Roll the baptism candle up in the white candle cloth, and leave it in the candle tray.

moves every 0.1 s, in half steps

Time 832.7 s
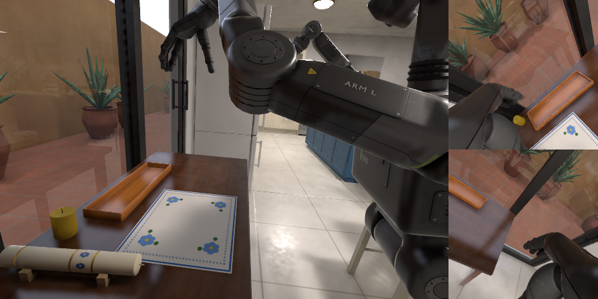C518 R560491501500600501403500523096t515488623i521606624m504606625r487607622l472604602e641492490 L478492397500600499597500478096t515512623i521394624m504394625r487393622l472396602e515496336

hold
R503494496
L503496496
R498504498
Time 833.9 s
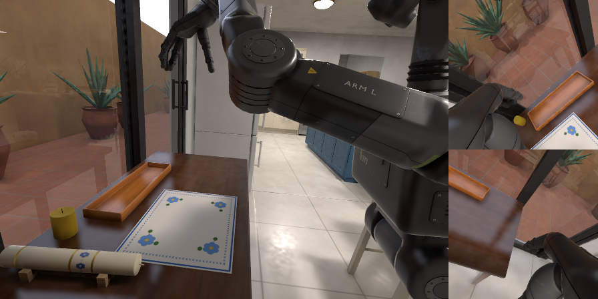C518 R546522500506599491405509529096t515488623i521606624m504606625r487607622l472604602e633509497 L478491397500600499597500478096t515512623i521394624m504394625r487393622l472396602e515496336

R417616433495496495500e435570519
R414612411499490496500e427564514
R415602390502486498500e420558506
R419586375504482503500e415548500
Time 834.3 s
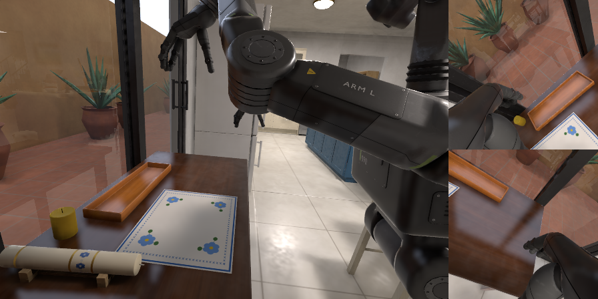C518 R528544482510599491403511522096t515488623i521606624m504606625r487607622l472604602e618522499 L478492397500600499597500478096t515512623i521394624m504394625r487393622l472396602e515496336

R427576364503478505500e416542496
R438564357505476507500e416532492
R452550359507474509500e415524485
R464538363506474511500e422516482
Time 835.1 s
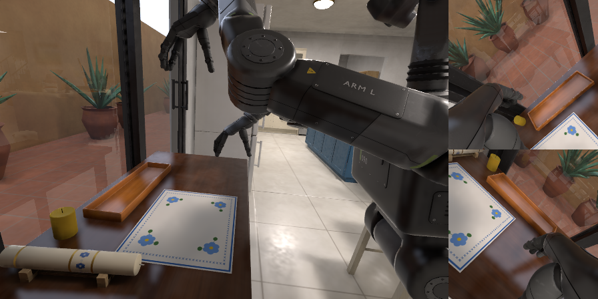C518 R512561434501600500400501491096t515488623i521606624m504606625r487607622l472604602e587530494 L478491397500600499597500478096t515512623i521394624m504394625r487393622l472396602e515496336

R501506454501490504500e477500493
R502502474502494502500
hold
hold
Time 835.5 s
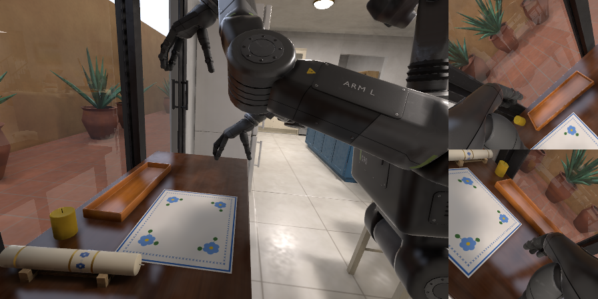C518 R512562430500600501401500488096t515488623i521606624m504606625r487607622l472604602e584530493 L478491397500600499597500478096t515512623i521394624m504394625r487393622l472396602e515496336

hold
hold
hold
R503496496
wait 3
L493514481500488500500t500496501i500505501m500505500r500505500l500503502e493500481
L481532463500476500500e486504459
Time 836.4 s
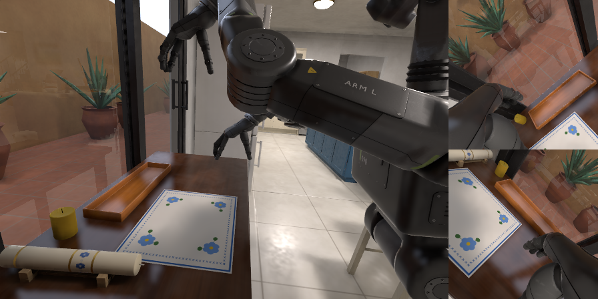C518 R513562430500600501401500488096t515488623i521606624m504606625r487607622l472604602e584530493 L477493396500600499598500483096t515510624i521397625m504396625r488396622l472397603e515496335

L464554440500460500500i500504501m500505500r500505500l500503502e480512441
L456566427500450500500t500495501i500502500m500500501l500502501e481514435
L452580414500442500500t500498500i500501500m500501500e482516431
L451582410500438500500m500501500e488508431
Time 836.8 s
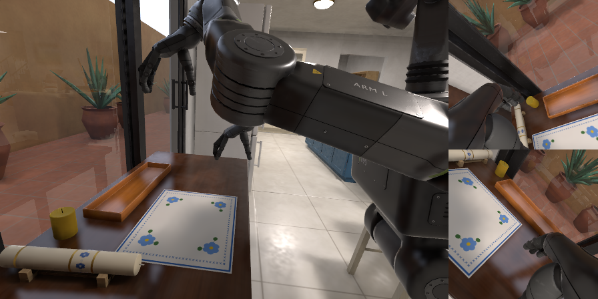C518 R512562430500600501401500488096t515488623i521606624m504606625r487607622l472604602e583531493 L468508381500600499598500517091t515505624i521401625m504399626r488399622l472400605e511499322

R502496498 L451584408500436500500e493500436
L447584407500436500500e498492445
L443582409500438500500e502484456
L441582406500436500500e505482468
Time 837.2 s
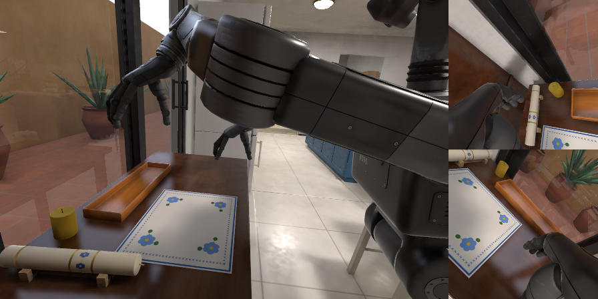C518 R512562430500600501401500488096t515488623i521606624m504606625r487607622l472604602e584530493 L456525364501600499582500558091t515506624i521400625m504400625r488399622l472400605e510498310

L445580407500436500500e505484482
L449580408500436502500e499506494
L449580408500436502500e493530503
L449584410500438500500e490548515
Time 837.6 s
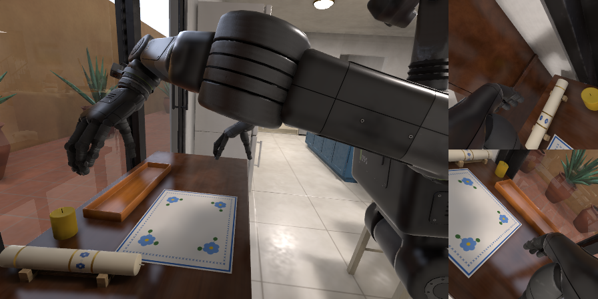C518 R513562430500600501401500488096t515488623i521606624m504606625r487607622l472604602e584530493 L445542346501600500549500587091t515506624i521400625m504400625r488399622l472400605e510498308

L450588414500440500500
L453594418500444502500
L465596438500458502500
L476594458500472502500
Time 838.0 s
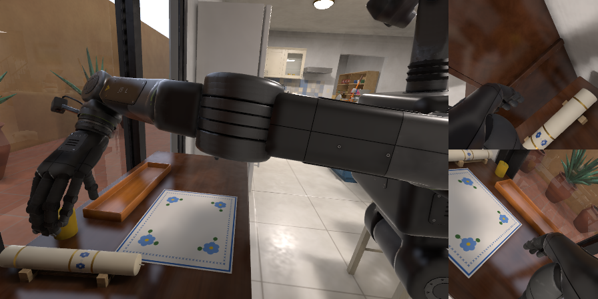C518 R512562430500600501401500488096t515488623i521606624m504606625r487607622l472604602e584530493 L436561332501600500516500599091t515506624i521400625m504400625r488399622l472400605e508510314

L489574480
L497552493500494502500
L500524498
L502508498500500500500
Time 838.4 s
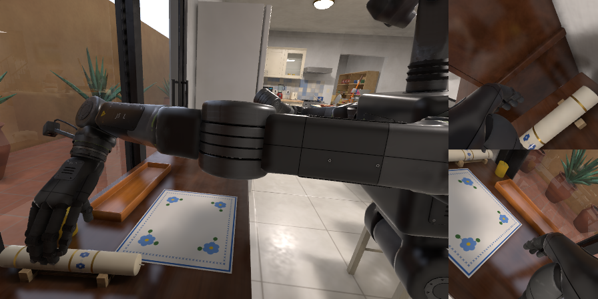C518 R512562430500600501401500488096t515488623i521606624m504606625r487607622l472604602e584530493 L435570330500600500512500599091t515506624i521400625m504400625r488399622l472400605e508518318

hold
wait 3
L504496499
hold
L505496497
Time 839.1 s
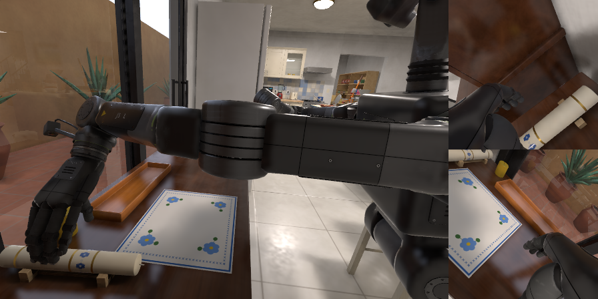C518 R512562430500600501401500488096t515488623i521606624m504606625r487607622l472604602e584530493 L435570330500600500512500599091t515506624i521400625m504400625r488399622l472400605e508517317

hold
hold
hold
L500530500t500493500i500506500m500505500r500506500l500501501
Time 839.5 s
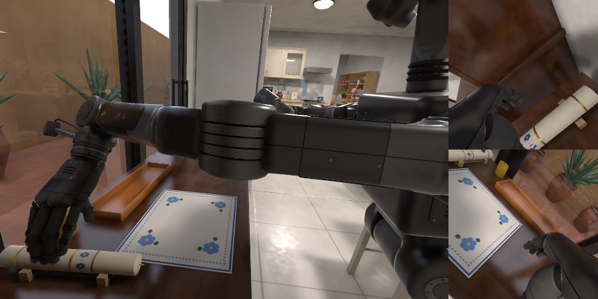C518 R512562430500600501401500488096t515488623i521606624m504606625r487607622l472604602e584530493 L435570330500600500512500599091t515506624i521401625m504400625r488399622l472400605e508517317

L497560504t500488500i500511500m500511500r500511500l501506503
L499572504t500487500i500512500m500512500r500512500l501507503
L502556500t500488500i500511500m500512500r500512500l501510504
L503538496t500487500i500512500m500512500r500512500l500510502
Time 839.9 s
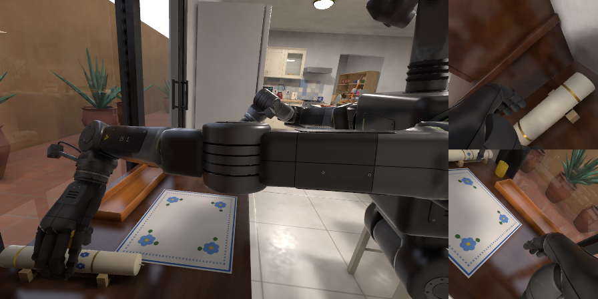C518 R512562430500600501401500488096t515488623i521606624m504606625r487607622l472604602e584530493 L434583331501600500512500599061t515491624i521415626m504414625r488414622l473409608e508524321

L502520498t500487500i500512500m500512500r500512500l500511501
L502506498t500489500i500512500m500512500r500512500l500512500
Lt500491500i500512500m500512500r500512500l500511500
Lt500491500i500512500m500512500r500512500l500512500
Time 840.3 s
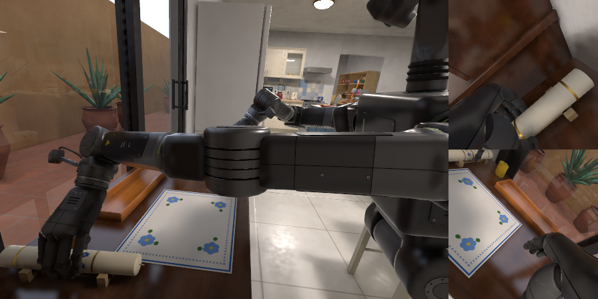C518 R512562430500600501401500488096t515488623i521606624m504606625r487607622l472604602e584530493 L434585331500600500512500599036t515479625i521428626m504429626r488429622l473424609e509526322

Lt500500499i500502500m500500499r500505500
Lt500492498i500504498m500499499
Lt501483495i500507497m500500498r500501500
Lt501481496i500509498m500503499r500503499
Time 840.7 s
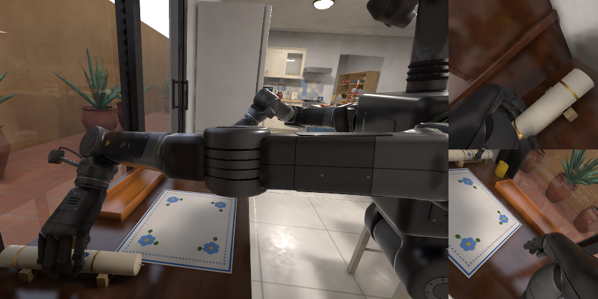C518 R512562430500600501401500488096t515488623i521606624m504606625r487607622l472604602e584530493 L434585331500600500512500599034t516478624i521428625m504429625r487431622l473430609e509526322

L502494498t501481496i499512498m500505499l500501500
L503476496i499513497l500502500
L503450496500502500500m500505499
L507420497500504500500l500502500e494450469
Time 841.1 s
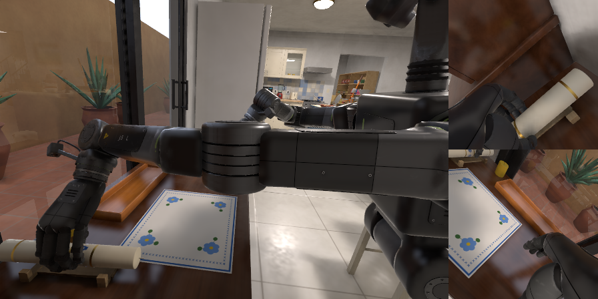C518 R512562430500600501401500488096t515488623i521606624m504606625r487607622l472604602e584530493 L434580331500600500513500599033t516478624i520429625m504430625r487432622l473432609e508524321

L516408500500508500500
L535428507500514500500
L552460516500522500500
L562482521500528500500
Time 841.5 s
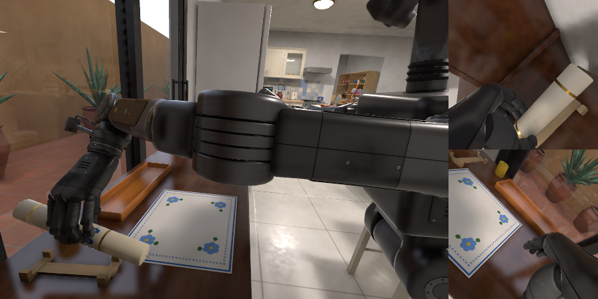C518 R512562430500600501401500488096t515488623i521606624m504606625r487607622l472604602e584530493 L441568333500600499524501597033t515478624i520429625m504430625r487434621l473433609e507515308

L563484525500532498500
L568490546500550498500e508482449
L571496569500572498500e509484455
L568500585500584498500e507488469
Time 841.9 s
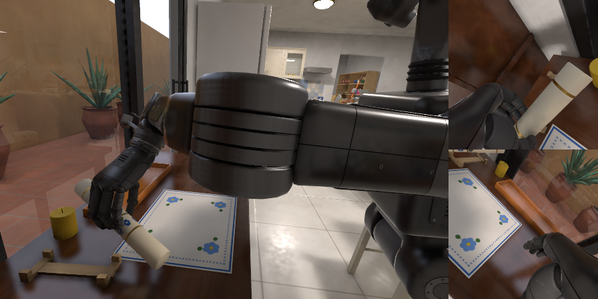C518 R512562430500600501401500488096t515488623i521606624m504606625r487607622l472604602e584530493 L455567344500600499560501580033t515477624i521429625m504430625r487435621l473433609e508511296

L564506588500586498500e502496484
L560512588502584500500e501498490
L559518581502580500500e501502492
L559526577502576500500e501508496
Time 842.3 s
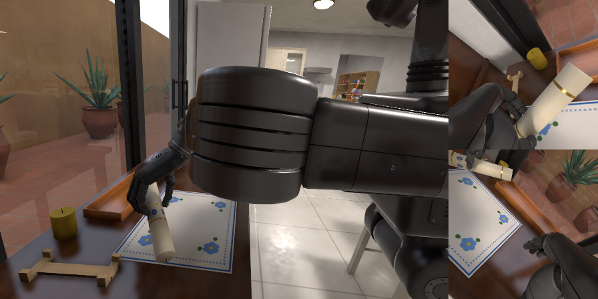C518 R512562430500600501401500488096t515488623i521606624m504606625r487607622l472604602e584530493 L467570360500600499593501536033t515477624i521429625m504430625r487435621l473433609e509511293

L560532576500572498500
L560538572500568498500
L555536565500562500500
L545528551502548500500
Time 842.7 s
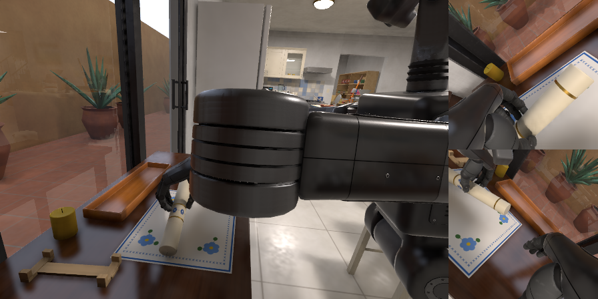C518 R512562430500600501401500488096t515488623i521606624m504606625r487607622l472604602e584530493 L478578374499600498600501491033t515477624i521429625m504430625r487435621l473433609e509514294

L533518535502532500500e499508508
L518508517502516500500
L507500505t502481495i500513497m500506498r500501500l500502500
hold
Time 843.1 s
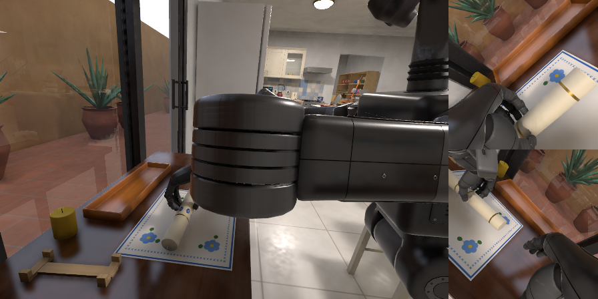C518 R512562430500600501401500488096t515488623i521606624m504606625r487607622l472604602e584530493 L481580378499600499598501480032t515477624i521430625m504431625r487434621l473434609e508515295

L500498498500500498500
hold
hold
L502496498502500500500
L502496500498498502500
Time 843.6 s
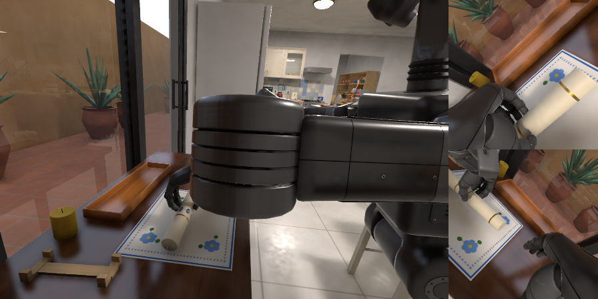C518 R512562430500600501401500488096t515488623i521606624m504606625r487607622l472604602e584530493 L481580378500600499598500480032t515477624i521430625m504431625r487434621l472435609e508516295

L503496507488494502500
L504498513484492502500
L504504517488494500500
L504512513494496499500
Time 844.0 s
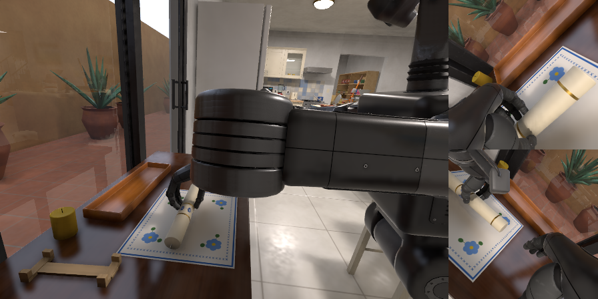C518 R512562430500600501401500488096t515488623i521606624m504606625r487607622l472604602e584530493 L481581380499600491599499484032t515477624i521430625m504431625r487435621l472435609e508515302

L501520504
L502520500
L500514498
L502506498
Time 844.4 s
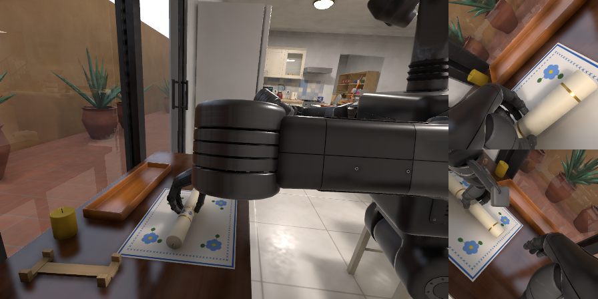C518 R512562430500600501401500488096t515488623i521606624m504606625r487607622l472604602e584530493 L482585381500599490599499485032t515477624i521430625m504431625r487435621l472435609e507517304

hold
hold
Rt500505501i500495501m500494500r500495500l500496502 L500500498t501490498i500506499m500503499
Rt500511501i500489501m500489500r500489500l500492504 L500498498t500501500i500501500m500501500
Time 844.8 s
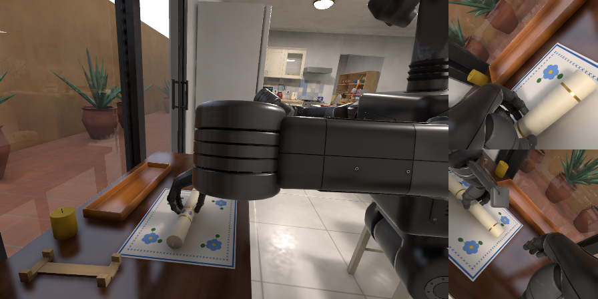C518 R513562430500600501401500488096t515491624i521602625m504603625r488604622l472602603e584530493 L482585381500599490599499485032t516477624i521430625m504431625r487435621l472435609e507517304

Rt500511501i500488501m500488500r500488500l500492504 L500496498i500499500m500499500r500499500l500499500
R501498496t500513500i500488500m500488500r500488500 L503490496t500501500i500498500m500498500r500498500l500498500
R497506479t500512500i500489500m500488500r500488500l501494503 L505470497t500501500i500497500m500497500r500497500l500497500e500478498
R494518461500498502500t500512500i500489500m500488500r500488500l501491503 L507450493t500502500i500497500m500497500r500496500l500496500
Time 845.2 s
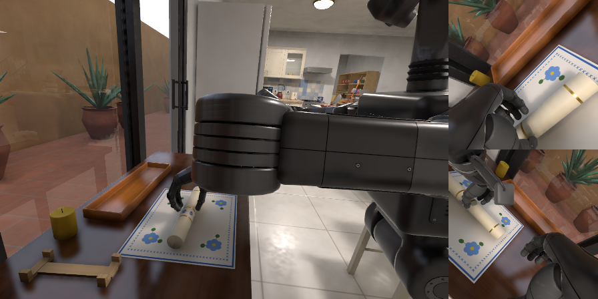C518 R512563428500600501401500488066t515506624i521587626m504587625r488588622l472594607e583530492 L482581380500599490599499485037t516479624i521427625m504428625r487432621l472433609e507516304

R491530440t500512500i500489500m500488500r500488500l500489502 L527448468504504501500t500508500i500492500m500491500r500487500l500487500
R486536427500498500500t500506500i500498500m500499500r500495500l500491501 L550460437508510499500
R483536421t501520497i500491499m500496499r500496500l500493500 L566478409510512499500l500490500
R483538423t500501500i500497500m500497500r500497500l500498500 L574492398512514500500r500496500l500494500e535498374
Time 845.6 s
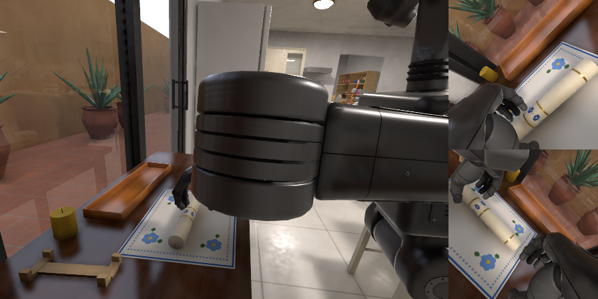C518 R509570414500600501401500486042t515522624i521578625m504581625r488580622l473582609e572536486 L491575368499600495598500479051t515487624i521420625m504420625r487420621l472420609e510512289

R485544435t500507499i500494499l500496500 L575512406510512499500e539508388
R491548448500498502500t499493501i500501500 L568526423506508499500
R494544471m500499500l500498500 L552530449502504498500m500500501
R498536490t500496501e499514492 L535528471
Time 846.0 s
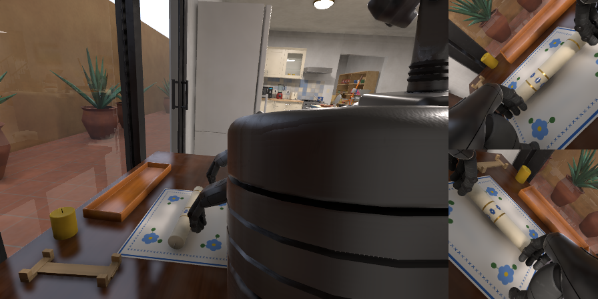C518 R506579405499600501401499486044t515518624i521577625m504577625r488577622l472579609e565543479 L503580354499600500596501474052t516487624i521420625m504420625r487419621l472417609e516515271

R500520500 L518516488
R502506502500500500500
hold
hold
hold
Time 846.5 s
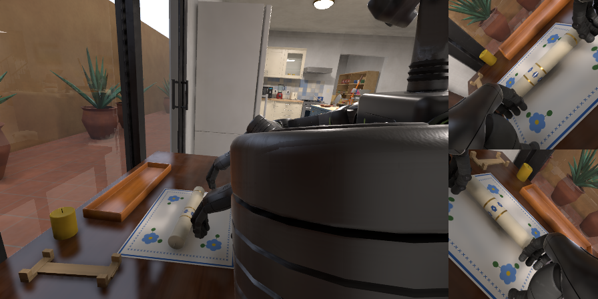C518 R506581405499600501401499485045t515517625i521577625m504577625r488577622l472579609e565543479 L504581353499600499596501474052t516487624i521420625m504420626r487419621l472417609e517516270

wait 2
L500498500
hold
R502498500
L502498500
hold
R502500500 L502500500t499497500i500503500m500503500r500503501l500502500
R504512501 L502510500t500495500i500502500m500502500r500504501l500504500
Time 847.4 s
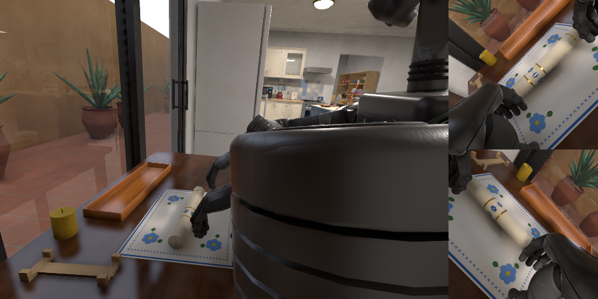C518 R506581405499600501401499485045t515517625i521577625m504577625r488577622l472579609e565543479 L504581353499600499596501474051t515487624i521420625m504421626r487419621l472417609e517516270

R504526499500502500500 L502524500500502500500t500486498i500507499m500504499
R504532499 L500532500t500498500i500501500m500501500
R504532499 L500532500t500491499i500506499m500504499
R504528499 L500526500t500505501i500498500m501500500
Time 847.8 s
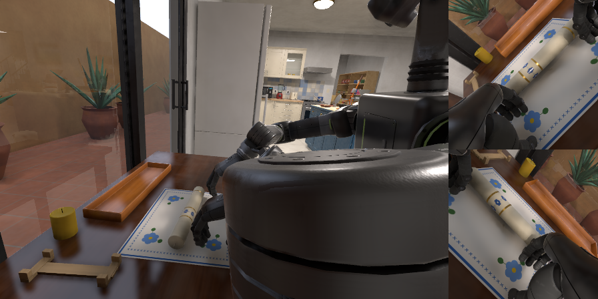C518 R507587405499600501401499486045t515517625i521577625m504577625r488577622l472579609e567546479 L504587353499600499596500473040t515479624i521425625m504424625r487423622l472421609e517520270

R504522501 L502520500i500499500
R502512500 L502512500
R502504500 Lm500499500
Lt500504500
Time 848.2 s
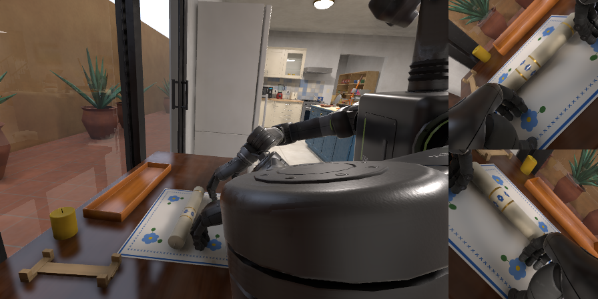C518 R507590405499600501401499486045t515517625i521577625m504577625r488577622l472579609e567548478 L504589353499600500596501473041t515480624i521424625m505424625r487423622l472421609e517521270

hold
Lt500505501
Rt500501499r500499500 Lt500504501m499499501r500501500
Rt500506500i500496500m500495500r500495500l500495500 Lt500498501i500504501m500504501r500506500l500504500
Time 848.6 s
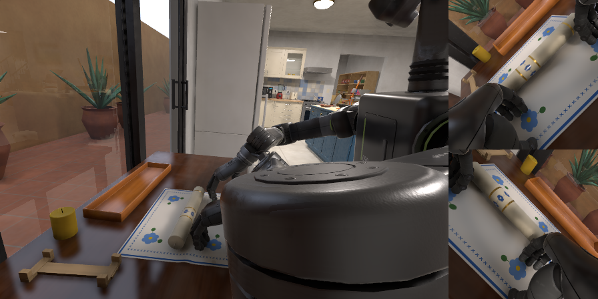C518 R507590405499600501401499486045t515517624i521577625m504577625r488577622l472579609e567548478 L504589353499600500596501473042t515481624i521424625m504424625r487423622l472421609e517521270

Rt500505500 Lt500497500
Ri500496500r500495500l500495500 Lt500496500i500505500m500505500r500506500l500504500
Rt500505500i500496500m500495500r500495500l500495500 Lt500496500i500507500m500506500r500506500l500505500
Ri500496500m500495500r500495500l500495500 Lt500496500r500506500
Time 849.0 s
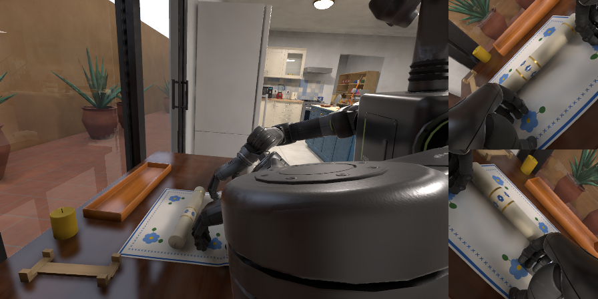C518 R507590405499600501401499486038t515519625i521572625m504573625r488571622l472573609e567548478 L504589353499600500596501473035t515479624i521428626m504429626r487430622l472426609e517521270

Rt500505500i500496500m500495500r500495500l500495500 Li500506500m500506500r500506500l500505500
Rt500506500i500496500m500495500r500495500l500495500 Lt500495500i500507500m500506500r500506500l500505500
Ri500496501m500495500r500495500l500495500 Li500508499m500506500r500506500l500505500
Rt501507500i500496501m500495500r500495500l500495500 Lt500495500i500508499m500506500r500506500l501506500
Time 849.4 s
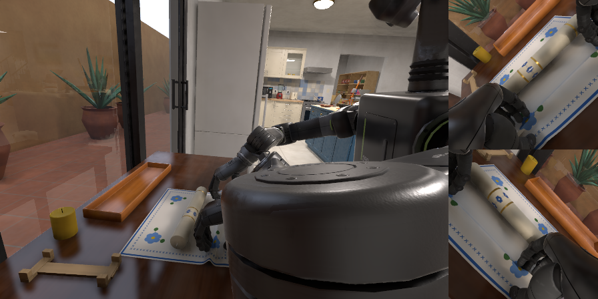C518 R507590405499600501401500486031t514521625i521567625m504567626r488565622l472567609e567548478 L504589353498600500596502473025t515474624i521433626m504436626r487438622l472432609e517521270

Rt501508500i500495500m500494500r500495500l500495500 Lt500495500i500508499m500506500r500506499l501506500
Rt500507500i500493500m500495500r500495500l500495500 Li500506500m500506500r500506499l500506500
Rt500507499i500493499m500495499r500495500l500495500 Lt501495500i500506500m500506500r500506500l500505500
Rt500508500i500494500m500494500r500494500l501495500 Lt501494500i500507500m500506500r500505500l500506500
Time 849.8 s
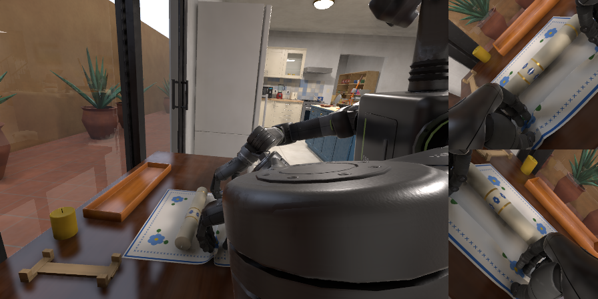C518 R507590405499600501401499486019t515527625i521561626m504561625r488559622l472561609e567548478 L504589353499600500596501473014t515471625i521440626m504443626r487445621l472439609e517521270

Rt500508499i500493500m500495500r500494500l501494500 Lt500494500i500508500m500506500r500505500l500506500
Rt500507499m500495500r500494500l500495500 Lt500494500i500503499m500506500r500506500l500506500
Rt500509499i500493499m500495500r500494500l500495500 Lt500494500m500506500l500506500
Ri500493499m500495500r500494500l500495500 Lt500494499m500505499l500506500
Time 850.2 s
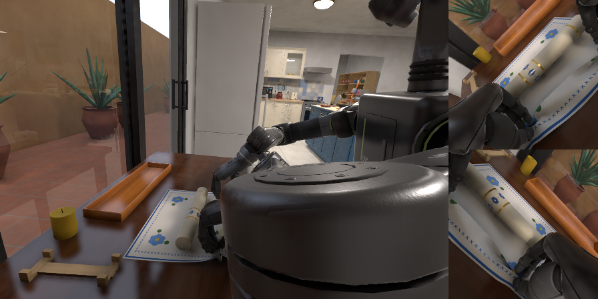C518 R507590405499600501401499486004t515535624i521554626m504554625r488551622l472554609e567548478 L503589353498600500596502473001t515464625i521444626m504451626r487452622l472446610e517521270

Rt500505500i500493499m500495500l500495500 Lt500494500
Rt500505500i500494499m500495500l500496500 Lt500494500
Rt500506500m500495500 Lt500494500
Rt500506500 Lt500493499
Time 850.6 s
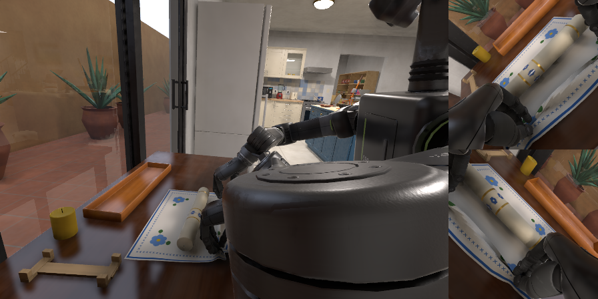C518 R507590405499600501401499486000t514538625i522549625m504549626r488547622l472549609e567548478 L504589353499600500596501473000t515460625i521444625m504452626r487453622l472451610e517521270

Rt501506498i499496499m500498499 Lt500494499i500501500
Rt502511496i499494498m500497498 Lt501491497i500503499m500503499
Rm500496498 Lt501490497i500504499
hold
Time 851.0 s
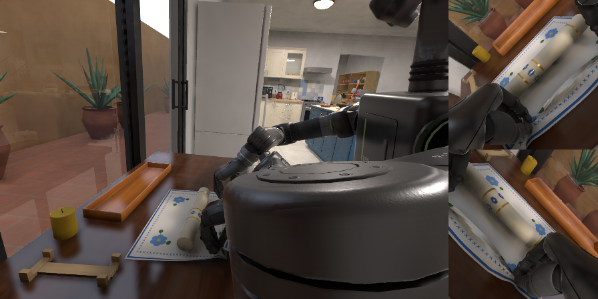C518 R507590405499600501401499486000t514542624i521548625m504547625r488547622l472549609e567548478 L504589353499600500596501473000t515458625i521445625m504453625r487453622l472451610e517521270

Lt501492497
L500506498i499504499
hold
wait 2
R502502502t502511497 L500504498t500491497m500502499
